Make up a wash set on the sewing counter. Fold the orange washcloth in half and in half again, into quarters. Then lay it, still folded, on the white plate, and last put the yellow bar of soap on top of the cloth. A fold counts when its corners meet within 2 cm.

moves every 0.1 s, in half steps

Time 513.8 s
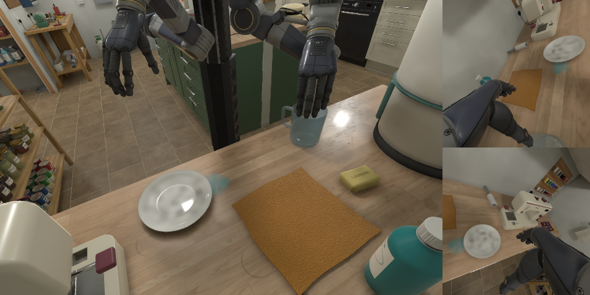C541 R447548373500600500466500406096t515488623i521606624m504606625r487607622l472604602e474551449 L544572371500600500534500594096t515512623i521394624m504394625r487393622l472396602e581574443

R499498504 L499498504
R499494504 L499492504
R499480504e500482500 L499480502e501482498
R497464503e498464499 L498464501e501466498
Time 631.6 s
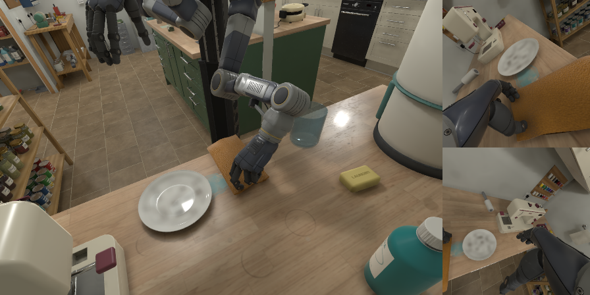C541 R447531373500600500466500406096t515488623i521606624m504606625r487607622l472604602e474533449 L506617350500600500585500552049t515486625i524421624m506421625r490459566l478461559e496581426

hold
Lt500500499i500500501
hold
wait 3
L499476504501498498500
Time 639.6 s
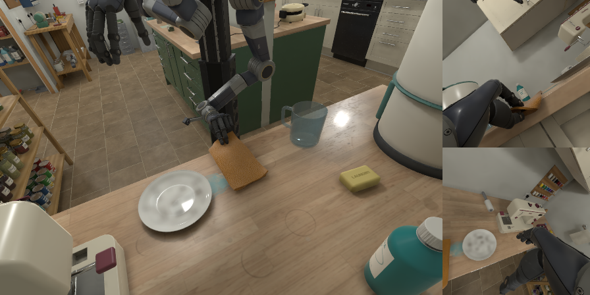C541 R447531373500600500466500406096t515488623i521606624m504606625r487607622l472604602e474533449 L489620396532547418483589543006t515469626i524448626m507446627r490459560l479460554e534591481

L504484493520500508500r500499497l500499498
L505470489532500512500l500499498
L506466487536500513500r500499498
L507464483533500514500
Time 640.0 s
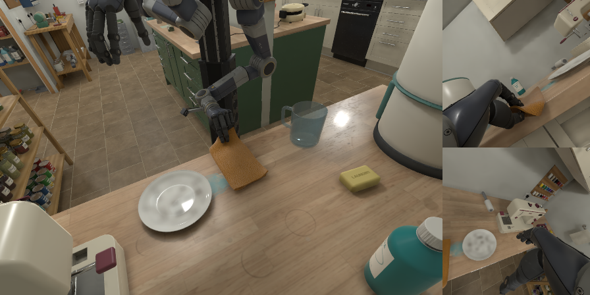C541 R447531373500600500466500406096t515488623i521606624m504606625r487607622l472604602e474533449 L490615394528565429477576560005t515469626i524450626m507448626r490458557l478459551e536589486

L507468485533500514500r499499499
L507472485533500514500
L507474485533500514500
L507474485533500514500
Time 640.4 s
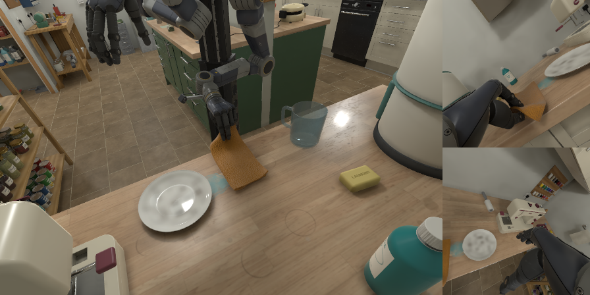C541 R447531373500600500466500406096t515488623i521606624m504606625r487607622l472604602e474533449 L491610391520583449469555578005t514470626i524451625m507449626r490458556l478458551e534589488

L507478485534502512500i497510496
L507480483534502512500
L507480483533500514500
L505482483533500514500
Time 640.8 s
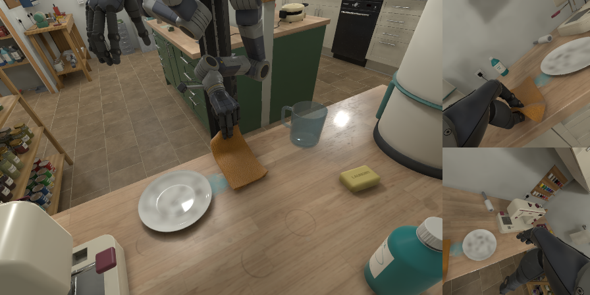C541 R447531373500600500466500406096t515488623i521606624m504606625r487607622l472604602e474533449 L493606388511595472465530589004t514471626i523452625m507450625r490458556l478458551e528592482

L505484483534500512500
L508486481536500513500
L508488480536500513500t503473491
L508490480533500514500
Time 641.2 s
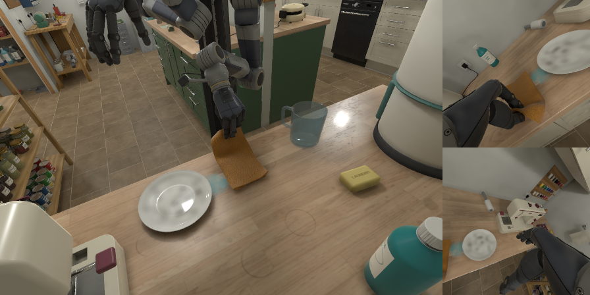C541 R447531373500600500466500406096t515488623i521606624m504606625r487607622l472604602e474533449 L494603384501600498464503593004t514472626i523453625m507451625r490458556l478458551e521595466

L508490480533500514500
L509492478536500513500
L509494476536500513500
L508494480529500513500
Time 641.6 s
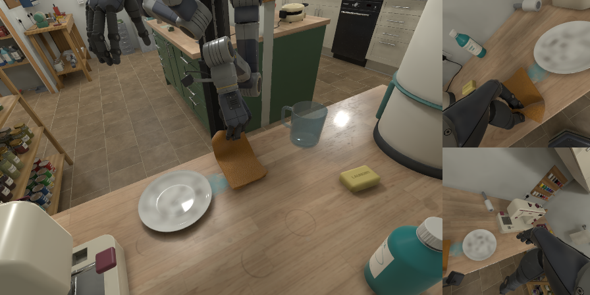C541 R447531373500600500466500406096t515488623i521606624m504606625r487607622l472604602e474533449 L496602380491597524465475590004t514472626i523453624m507452624r490458556l478458551e516593448

L506496487519500508500
L502498494510500503500
L501498496508500502500
L503498497507500504500
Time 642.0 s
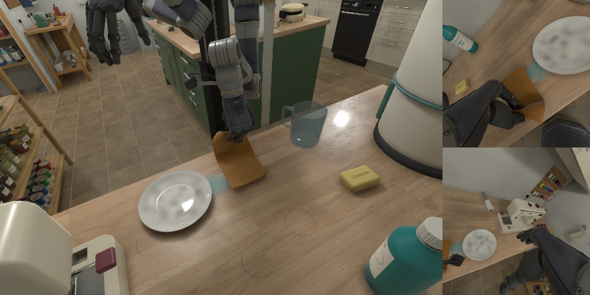C541 R447531373500600500466500406096t515488623i521606624m504606625r487607622l472604602e474533449 L497601378487593534466464587004t514472626i523453624m507452624r490458556l478458551e516591441

L504498493507500504500
L504494487506498502500e467492484
L503494489508498502500e432490490
L501502496513500504500e412484492
